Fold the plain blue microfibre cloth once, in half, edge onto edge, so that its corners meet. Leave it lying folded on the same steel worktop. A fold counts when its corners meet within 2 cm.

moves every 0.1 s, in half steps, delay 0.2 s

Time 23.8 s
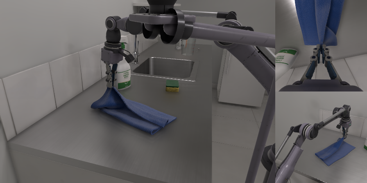C523 R474575454491599508437500422004

R506560533
R503550521
R502538512500500498536
R501520506
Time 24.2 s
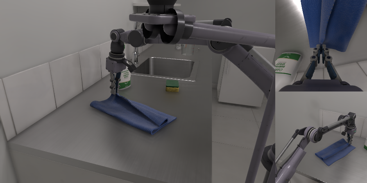C523 R476588463490599508437500422004

R502506502
hold
R500500500
hold
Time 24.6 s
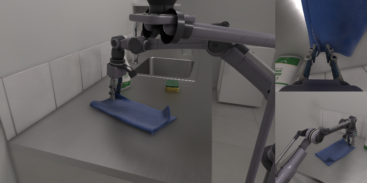C523 R476592464491599508437500422040

hold
hold
R510478513
R524456519
R534444490498500500500
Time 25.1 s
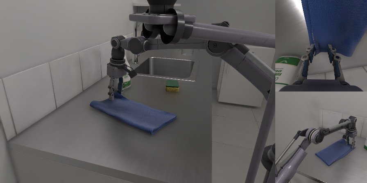C523 R476591464491599508437501422040

R539444453498498498500
R546462425498496498500
R554480412497496496500
R560490411497496496500
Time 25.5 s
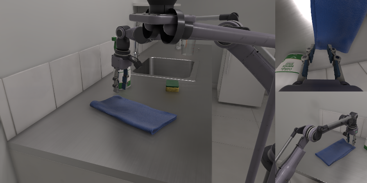C523 R484580459492599507438500422040

R564494414497498496500
R566496416497498496500
R569496418497496496500
R571496419497496496500
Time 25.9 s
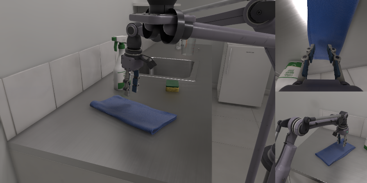C523 R498578440494600505440500420040

R569498420497498496500
R562498428497496496500
R552498440497496496500
R541498453495498495500
